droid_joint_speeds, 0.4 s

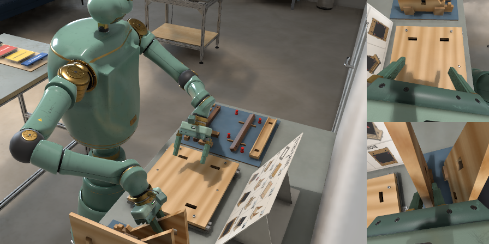R joints 69 84 -85 107 75 -54 56, 468 -475 111, 50 -5 -87, -11 -99 0, 22. L joints 59 3 -63 83 92 -86 -17, 439 -142 133, -4 -61 -79, -96 25 -15, 110. Torso joints 388. Base. Camera 753 -1193 1037, -25 79 -56, 95 32 2

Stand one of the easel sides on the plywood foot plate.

[0.02, 0.02, 0.02, 0.03, 0.04, -0.04, 0.00, 1.00, 0.00, 0.00, 0.00, 0.00, 0.00, 0.00, 0.00, 0.00, 0.000, 0.000, 0.000, 0.000]
